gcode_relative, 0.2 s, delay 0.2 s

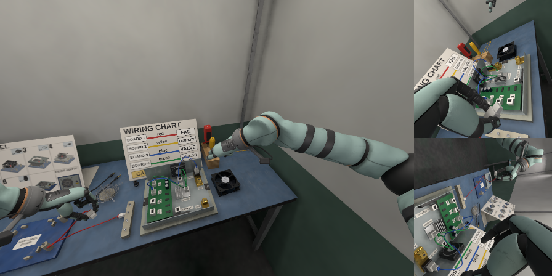R 494 -20 305, 54 17 -83, -30 96 0, 33, tips 13 8 104, 12 71 106, 6 37 62. L 315 345 247, -2 -13 -99, -87 49 -5, 4, tips 18 -28 104, 17 -50 106, 5 -38 53. Base. Camera 122 4 642, 82 3 -57, 3 -100 0

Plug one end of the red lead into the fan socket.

T1 G91 G1 X0.0 Y0.0 Z0.0 A0.0 B0.0 C0.0 S34.1
T2 G91 G1 X7.5 Y-10.3 Z34.1 A-2.6 B1.6 C-2.6 S0.0
